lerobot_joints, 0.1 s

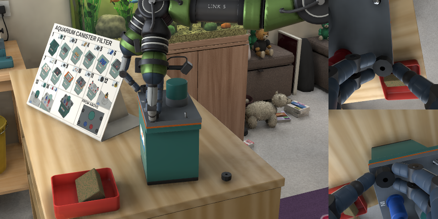R joints -11 34 61 -4 -60 -167, 729 -93 208, -11 6 -99, -99 -1 11, 21, tips 0 -19 144, 12 19 146, -12 19 146. L joints -17 40 51 -33 -93 -79, 711 83 210, 4 -12 -99, 11 99 -12, 21, tips 0 20 146, 12 -18 147, -12 -18 146. Torso joints 845. Base. Camera 736 1124 672, -5 -91 -40, -100 6 -2
{"right_j1.pos": -11.2, "right_j2.pos": 34.2, "right_j3.pos": 60.7, "right_j4.pos": -3.8, "right_j5.pos": -60.0, "right_j6.pos": -167.0, "right_grip.pos": 17, "right_thumb_x.pos": 0.0, "right_thumb_y.pos": -19.2, "right_thumb_z.pos": 144.2, "right_index_x.pos": 11.5, "right_index_y.pos": 19.4, "right_index_z.pos": 145.6, "right_middle_x.pos": -11.5, "right_middle_y.pos": 18.8, "right_middle_z.pos": 146.0, "left_j1.pos": -17.0, "left_j2.pos": 40.0, "left_j3.pos": 50.9, "left_j4.pos": -33.4, "left_j5.pos": -93.4, "left_j6.pos": -78.9, "left_grip.pos": 16, "left_thumb_x.pos": 0.0, "left_thumb_y.pos": 19.8, "left_thumb_z.pos": 145.6, "left_index_x.pos": 11.5, "left_index_y.pos": -17.9, "left_index_z.pos": 146.6, "left_middle_x.pos": -11.5, "left_middle_y.pos": -17.6, "left_middle_z.pos": 146.5, "t1.pos": 845.1, "forward.pos": 0.0, "left.pos": 0.0, "turn_left.pos": 0.0}

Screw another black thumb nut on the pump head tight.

{"right_j1.pos": -12.3, "right_j2.pos": 34.4, "right_j3.pos": 60.4, "right_j4.pos": -12.9, "right_j5.pos": -62.2, "right_j6.pos": -150.3, "right_grip.pos": 19, "right_thumb_x.pos": 0.0, "right_thumb_y.pos": -22.7, "right_thumb_z.pos": 145.8, "right_index_x.pos": 11.5, "right_index_y.pos": 17.1, "right_index_z.pos": 147.0, "right_middle_x.pos": -11.5, "right_middle_y.pos": 20.6, "right_middle_z.pos": 146.8, "left_j1.pos": -16.8, "left_j2.pos": 37.7, "left_j3.pos": 54.4, "left_j4.pos": -33.5, "left_j5.pos": -87.3, "left_j6.pos": -91.4, "left_grip.pos": 2, "left_thumb_x.pos": 0.0, "left_thumb_y.pos": 6.4, "left_thumb_z.pos": 139.1, "left_index_x.pos": 11.5, "left_index_y.pos": -6.4, "left_index_z.pos": 142.1, "left_middle_x.pos": -11.5, "left_middle_y.pos": -7.1, "left_middle_z.pos": 142.0, "t1.pos": 845.0, "forward.pos": 0.1, "left.pos": 0.1, "turn_left.pos": 0.0}
